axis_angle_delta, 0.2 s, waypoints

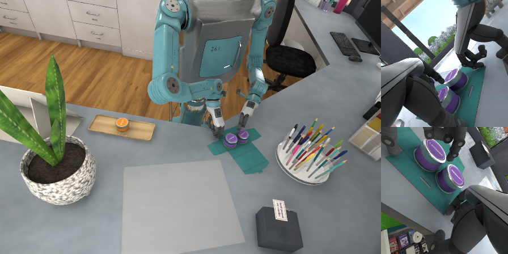R 351 -122 -2, -6 -14 -99, 100 -5 -6, 21, tips 16 22 106, 17 72 108, 6 44 75. L 406 -9 37, 29 -35 -89, -55 70 -46, 54, tips 15 0 125, 15 -94 125, 6 -44 74. Base. Camera 851 -627 773, -54 40 -74, 48 87 12

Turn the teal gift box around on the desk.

right position: -0.1 -0.2 -0.1; rotation: 0.10 0.90 -0.42 0.8; gripper: 2.1; thumb: 0.0 -0.2 0.0; index: 0.0 -0.1 0.0; middle: 0.0 0.0 -0.1
left position: -0.1 0.2 0.0; rotation: -0.99 0.05 -0.16 0.9; gripper: 5.0; thumb: 0.7 -0.4 0.1; index: 0.0 0.0 0.0; middle: 0.0 0.0 0.0
base: 0.0 0.0 0.0
